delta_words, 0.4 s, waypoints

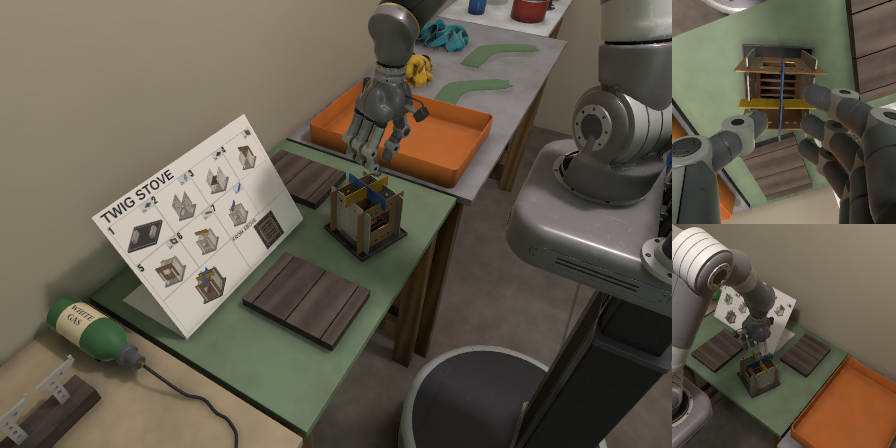R 87 570 828, -7 100 -4, -79 -8 -61, 31, tips 0 -28 176, 30 27 178, 0 27 178, -30 27 178. Base. Camera 810, 0 68 73, 100 1 0

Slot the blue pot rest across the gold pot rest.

R right 25 up 31 near 16 tipaway 1 tipright 2 open 48t500475500i500524500m500524500r500524500 B500500500
